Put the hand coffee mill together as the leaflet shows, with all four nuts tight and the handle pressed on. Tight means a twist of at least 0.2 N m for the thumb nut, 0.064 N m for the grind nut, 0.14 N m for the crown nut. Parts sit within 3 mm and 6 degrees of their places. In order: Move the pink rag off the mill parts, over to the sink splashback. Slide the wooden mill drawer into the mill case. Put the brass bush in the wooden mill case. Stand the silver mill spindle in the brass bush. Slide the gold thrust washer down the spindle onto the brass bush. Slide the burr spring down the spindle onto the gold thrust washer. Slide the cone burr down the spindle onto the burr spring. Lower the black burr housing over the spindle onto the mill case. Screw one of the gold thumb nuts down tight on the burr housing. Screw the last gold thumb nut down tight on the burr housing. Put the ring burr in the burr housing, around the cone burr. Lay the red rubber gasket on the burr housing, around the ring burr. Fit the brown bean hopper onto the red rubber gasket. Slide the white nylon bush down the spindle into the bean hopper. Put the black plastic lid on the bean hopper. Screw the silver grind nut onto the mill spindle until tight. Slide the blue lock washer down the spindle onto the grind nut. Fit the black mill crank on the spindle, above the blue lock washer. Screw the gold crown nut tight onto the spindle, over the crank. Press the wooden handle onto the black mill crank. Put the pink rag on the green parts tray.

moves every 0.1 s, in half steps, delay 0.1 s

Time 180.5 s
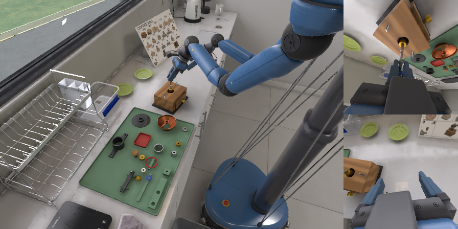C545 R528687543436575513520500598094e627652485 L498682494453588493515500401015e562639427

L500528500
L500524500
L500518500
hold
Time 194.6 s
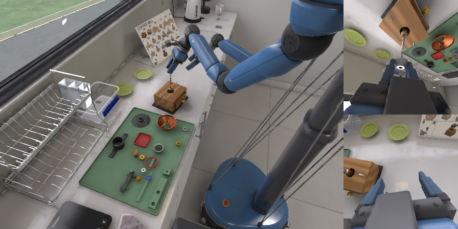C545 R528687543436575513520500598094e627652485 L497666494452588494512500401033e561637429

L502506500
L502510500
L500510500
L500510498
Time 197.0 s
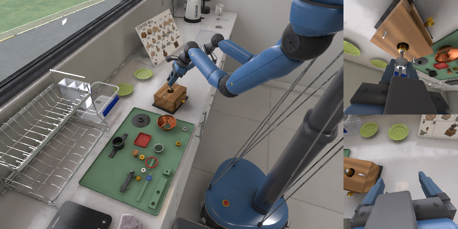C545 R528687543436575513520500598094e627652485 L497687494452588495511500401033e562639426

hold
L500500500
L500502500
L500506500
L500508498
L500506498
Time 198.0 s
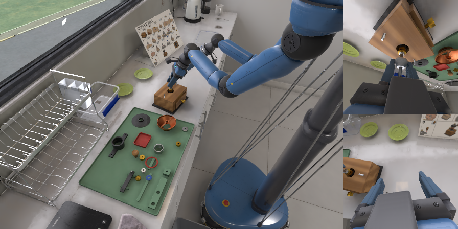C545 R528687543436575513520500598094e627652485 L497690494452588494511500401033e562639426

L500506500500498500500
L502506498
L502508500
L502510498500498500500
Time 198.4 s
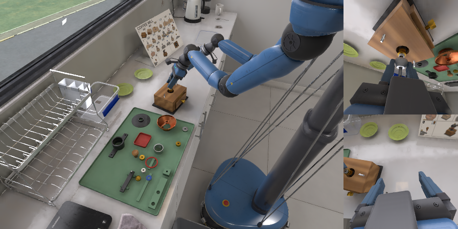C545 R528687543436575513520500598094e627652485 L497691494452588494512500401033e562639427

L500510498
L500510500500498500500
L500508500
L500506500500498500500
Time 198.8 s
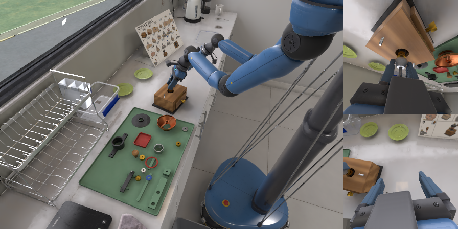C545 R528687543436575513520500598094e627652485 L497694494453588493514500401033e562639427

L500506500
hold
hold
hold
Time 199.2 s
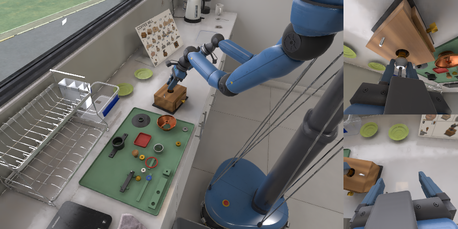C545 R528687543436575513520500598094e627652485 L497694494452588493515500401033e562638427

L500506498500500500514
L500506498500500500513
hold
hold
hold
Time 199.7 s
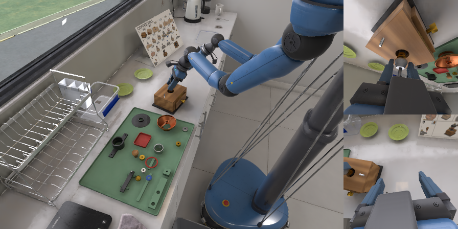C545 R528687543436575513520500598094e627652485 L497695494452588493515500401046e562638427

hold
hold
hold
L504492500
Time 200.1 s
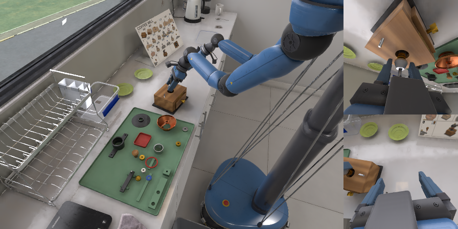C545 R528687543436575513520500598094e627652485 L497695494452588493515500401046e562638427

L510484501
L516472502
L524460503
L528452505
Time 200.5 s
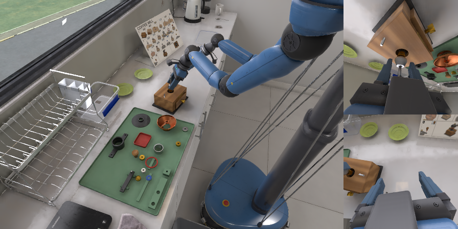C545 R528687543436575513520500598094e627652485 L499691494452588493515500401046e563639427

L526452505
L525454497500500500504
L524456485500498498500
L515472461500496498505
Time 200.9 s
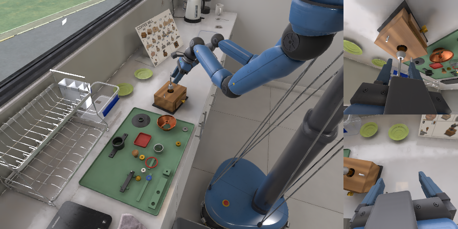C545 R528687543436575513520500598094e627652485 L505681495452588493514500401046e566640426

L502496432500494498500
L489514412498494498503
L481520409498494498500
L470520414500494498504
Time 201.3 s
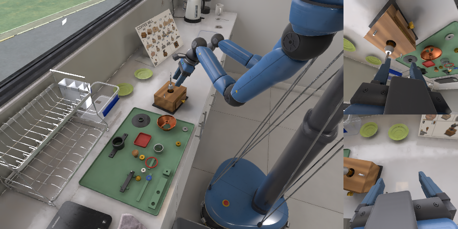C545 R528687543436575513520500598094e627652485 L506679482454588492518500402054e568646417

L457520422
L448520431500496500500
L439520440500494500500
L434520444498496500505
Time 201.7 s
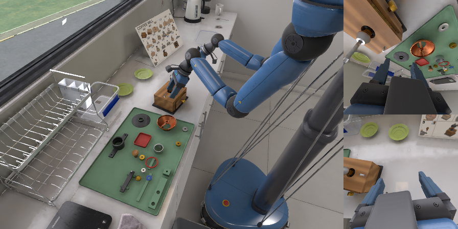C545 R528687543436575513520500598094e627652485 L497683464455589491521501402058e568650406

L432518443498498500500
L435516442500498500500
L437516440500496500500
L435518440500496502504
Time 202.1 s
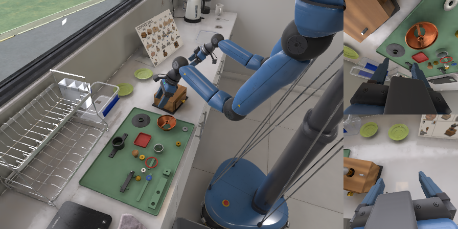C545 R528687543436575513520500598094e627652485 L483688452456589489524500403063e564650403

L433518439
L433520439500498500503
L435520440500496500500
L435518442500496500500
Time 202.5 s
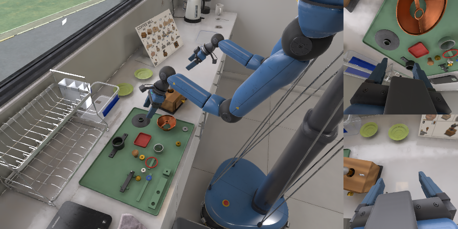C545 R528687543436575513520500598094e627652485 L466693437457589488526500403070e557648399

L434520444
L432520443500498500505
L433520441500496500500
L436518444
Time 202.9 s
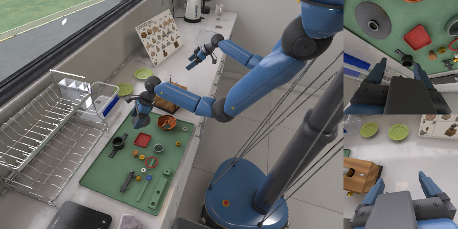C545 R528687543436575513520500598094e627652485 L451697424457590487528500404075e548645398

L444522451500498502500
L452524460500498502500
L463524471
L470524478500500500505
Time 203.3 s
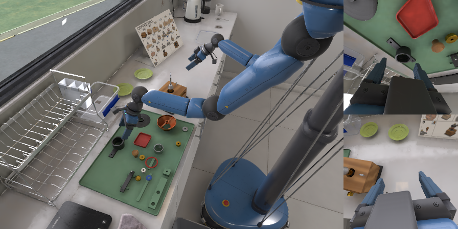C545 R528687543436575513520500598094e627652485 L440702414457589487530500405075e541641396

L474526481
L480524485
L485518488
L491510493
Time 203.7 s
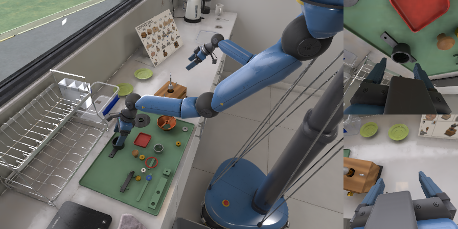C545 R528687543436575513520500598094e627652485 L434708410457590487530500405080e533637396

L496504498500500500497
hold
hold
L502500500500500500507
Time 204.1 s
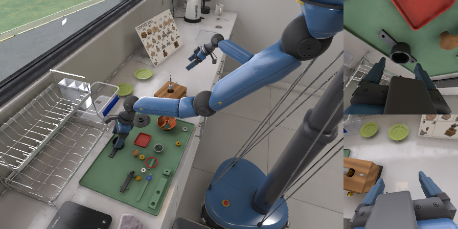C545 R528687543436575513520500598094e627652485 L433709409457590487530500405080e533636396

hold
hold
L500498500
hold
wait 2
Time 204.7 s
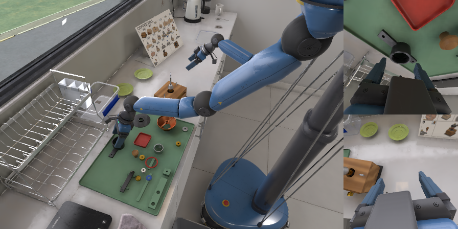C545 R528687543436575513520500598094e627652485 L433709409457590487530500405077e533636396

L500504500500496502503
L500508502500492502500
L500512504500488500500
L500514504500484500496
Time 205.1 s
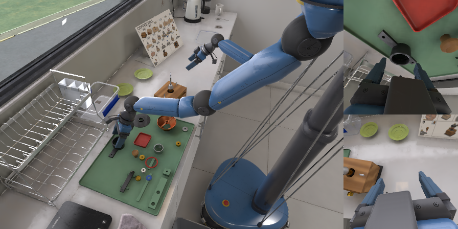C545 R528687543436575513520500598094e627652485 L433711410458589484535500406080e531635397

L500516502500482500500
L500516502500484500492
L500514502500490500500
L502514500500496500492
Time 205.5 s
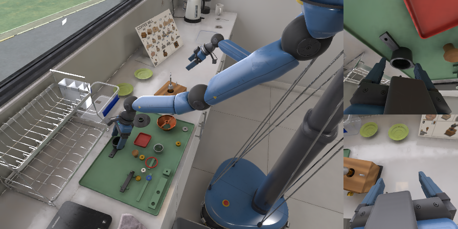C545 R528687543436575513520500598094e627652485 L433714410460589480545500411072e528631399

L500512500
L500510502
L500508502
L500506500
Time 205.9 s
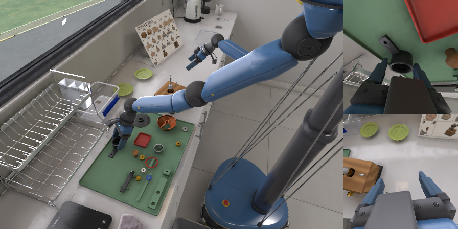C545 R528687543436575513520500598094e627652485 L433717410460589479546500411070e525628401

L500504500
hold
hold
L500498500500500500460
L500500500500500500460
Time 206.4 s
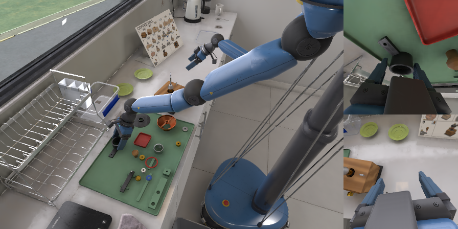C545 R528687543436575513520500598094e627652485 L433718411460589479546500411070e523627401

L500500500500500500460
L500498502500500502460
L500498502500500500490
L500498502500500500490
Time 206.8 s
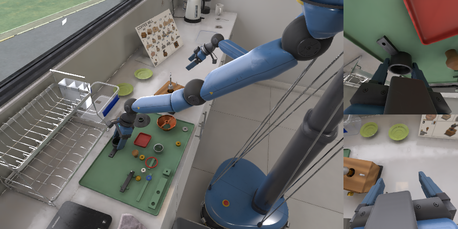C545 R528687543436575513520500598094e627652485 L433718410460589479546500411060e523627401

L500498502500500500490
hold
hold
hold
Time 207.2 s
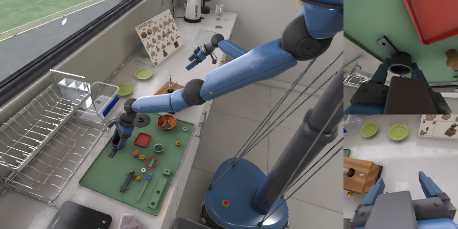C545 R528687543436575513520500598094e627652485 L433718410460589479546500411060e523626401

hold
L500492500
L500486500
L500474500
L502468500
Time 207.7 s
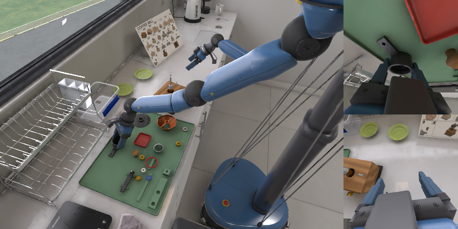C545 R527687543436575513520500598094e627652485 L433716411460589479546500411060e526629400

L504462502
L507460507
L517450522500500502500
L529440540500502502500
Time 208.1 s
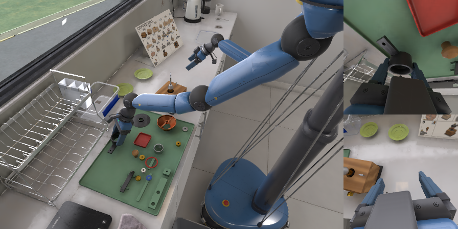C545 R528687543436575513520500598094e627652485 L434709411460589479546500411060e530633399

L540438553
L545440560500502500500
L547444560500504500500
L547444560
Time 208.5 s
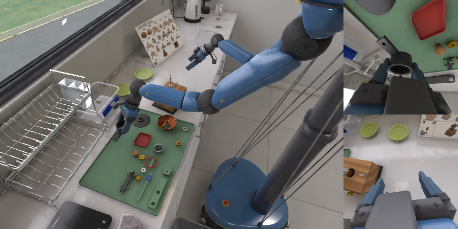C545 R528687543436575513520500598094e627652485 L441697422459589480545500410060e539639402

L547444560500504500500
L549442562
L549442564498502500500
L547440564498502500500
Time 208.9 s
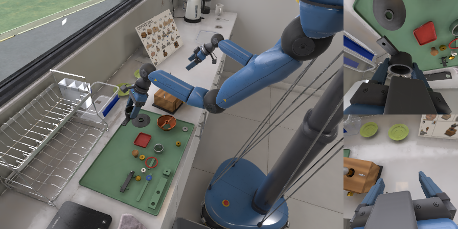C545 R527687543436575513520500598094e627652485 L452685435459589481542500409060e544641405

L545442562500504500500
L545444562500504500500
L547450564500504500500
L550456569500504500500
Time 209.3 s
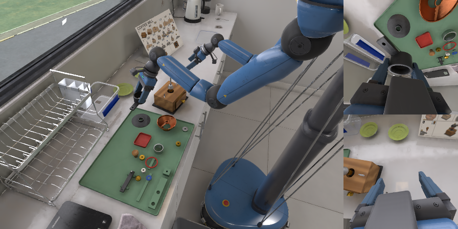C545 R528687543436575513520500598094e627652485 L462673449458589482540500408060e547640411

L554462567500504500500
L561468566500504502500
L563478566500506500500
L564484568500506500500
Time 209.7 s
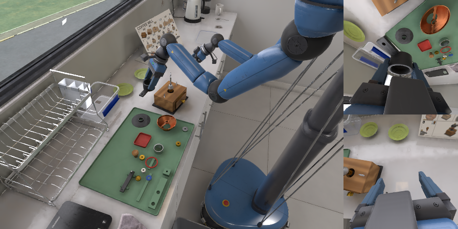C545 R527687543436575513520500598094e627652485 L473665463458589483537500407060e550639418

L564486570500506500500
L564490568500506500500
L557492565500506500500
L547494560
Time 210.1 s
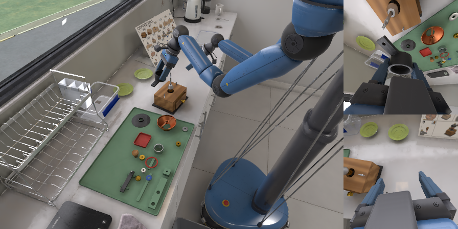C545 R528687543436575513520500598094e627652485 L487663479457589485532499405060e555637425

L538494551500504500500
L531496544
L526506535502502500500
L521516529502502500500
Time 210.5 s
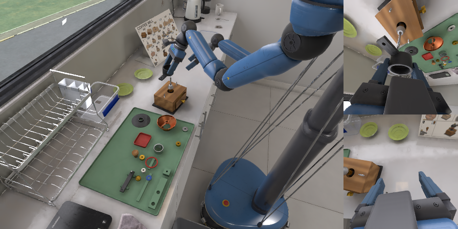C545 R528687543436575513520500598094e627652485 L496663491457589485530499404060e558634432

L512530516
L505538505
L502544498
L500546498
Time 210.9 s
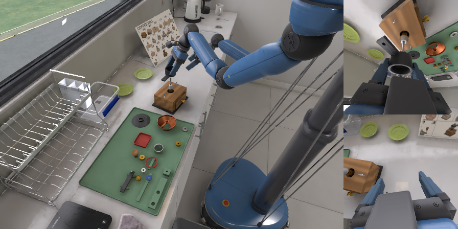C545 R528687543436575513520500598094e627652485 L498670495456589487529500404060e560634432

L500544500
L502542500
L502534500
L502524500
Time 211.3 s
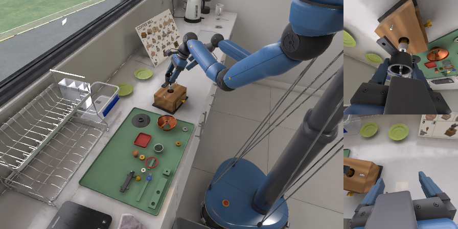C545 R528687543436575513520500598094e627652485 L498680495456589487529500404060e560635432

L502518500
L502516500
L502514500
L502512498
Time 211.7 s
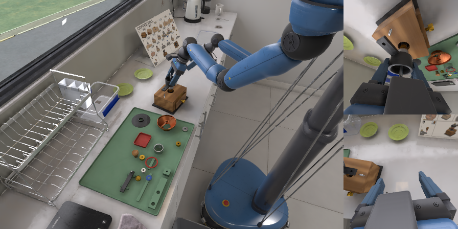C545 R528687543436575513520500598094e627652485 L498685495456589487529500404060e560635431

L502514498
L502514500
L500510500
L500506500
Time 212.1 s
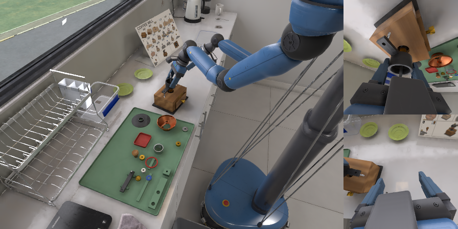C545 R528687543436575513520500598094e627652485 L498689495457589487529500404060e560635431

hold
hold
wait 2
L502496498
L502498496
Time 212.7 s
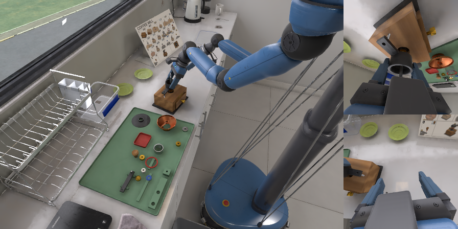C545 R528687543436575513520500598094e627652485 L498690495456589487529500404060e560635431

L502498496
hold
L502496498500502500500
hold
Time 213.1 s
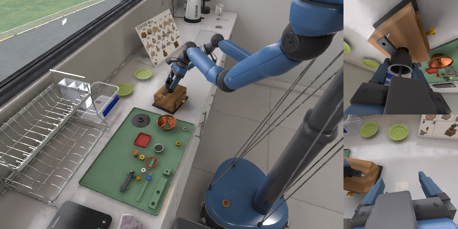C545 R528687543436575513520500598094e627652485 L498691494456589487529500404060e560636431

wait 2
L502498500
L502500500
L502500498
L500500498
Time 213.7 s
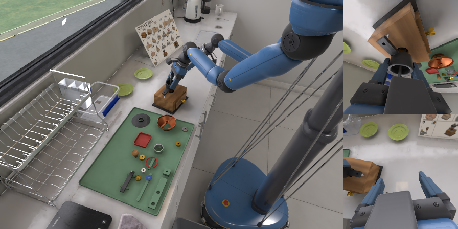C545 R528687543436575513520500598094e627652485 L498691494457589487528500404060e561636431

L500502498
L500502500
L502502500
L502500500
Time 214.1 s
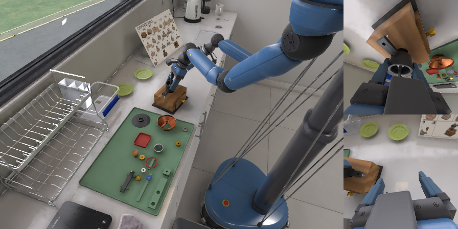C545 R528687543436575513520500598094e627652485 L498692494457589487528500404060e561636431

hold
L500498500
hold
hold
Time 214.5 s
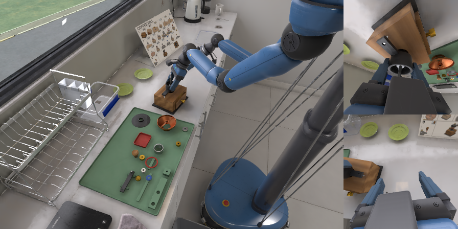C545 R528687543436575513520500598094e627652485 L498693494457589487528500404060e560636431

L500500500
L500502500500500502500
L500504500
L500506500
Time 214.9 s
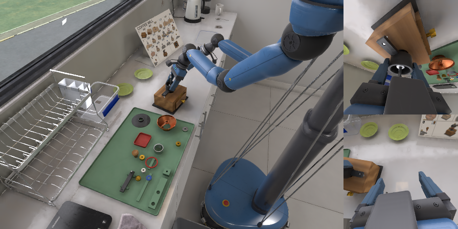C545 R528687543436575513520500598094e627652485 L498694494456589487528500404060e561636431

L500510498
L502510498
L502508498
L502508500
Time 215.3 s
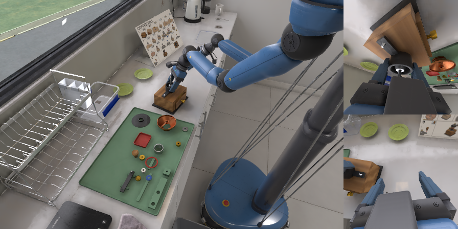C545 R528687543436575513520500598094e627652485 L498696494456589487528500404060e561636431

L500506500
L500502498
hold
hold
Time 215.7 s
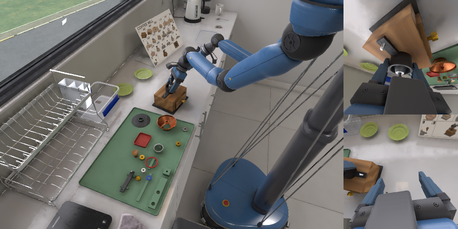C545 R528687543436575513520500598094e627652485 L498697494456589487528500404060e560635431

L500504498500500500514
L500504498500500500512
hold
hold
hold
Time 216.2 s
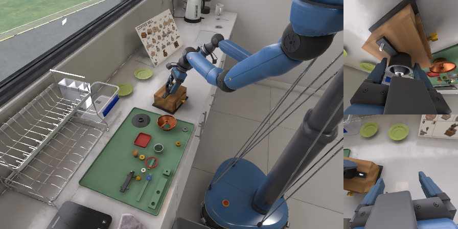C545 R528687543436575513520500598094e627652485 L498698494456589487528500404074e560636431

hold
L502498500
L506490501
L512478501
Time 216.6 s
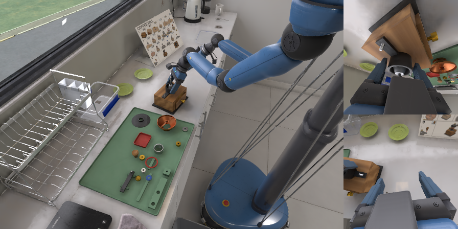C545 R528687543436575513520500598094e627652485 L498698494456589487528500404072e560636431

L518464504
L521454507
L523452507
L524454503500498500503
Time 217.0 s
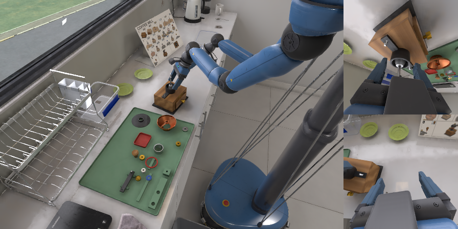C545 R528687543436575513520500598094e627652485 L503688495456589487528500404072e563637430

L525458491500492498500
L527468475501484494495
L523486457503474492500
L519502446503470492490
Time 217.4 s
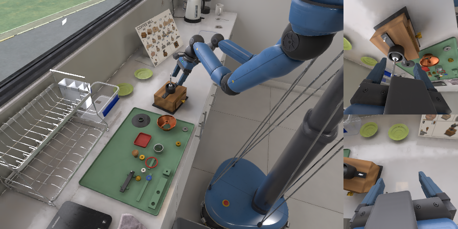C545 R528687543436575513520500598094e627652485 L509681490460590484539501408073e565639428

L515512441503468492500
L513512443505466493497
L511510445505466493500
L509510445505466495500
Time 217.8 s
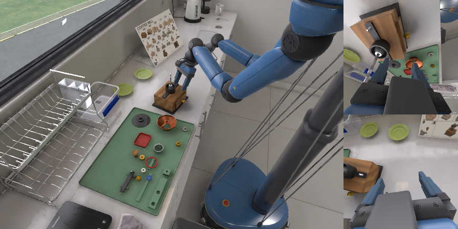C545 R528687543436575513520500598094e627652485 L511683479469593479558501419062e565642422

L508512447505468495500
L506512448506468497496
L504514452506466497500
L502514454506466497500
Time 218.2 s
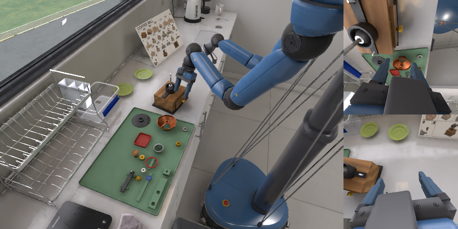C545 R528687543436575513520500598094e627652485 L513686468478595477576502436058e566646415

L502514454508468499500
L500516454508468499496
L499514456508466499500
L499514456506466499500
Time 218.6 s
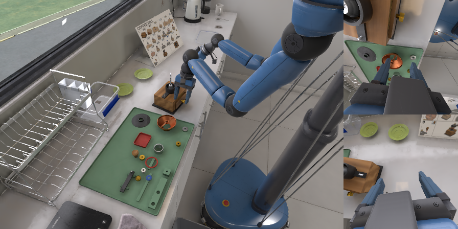C545 R528687543436575513520500598094e627652485 L513690457486597479592505460054e568650406

L499514456506468501500
L499514458508468501497
L499514460508468499500
L497514457508468499500
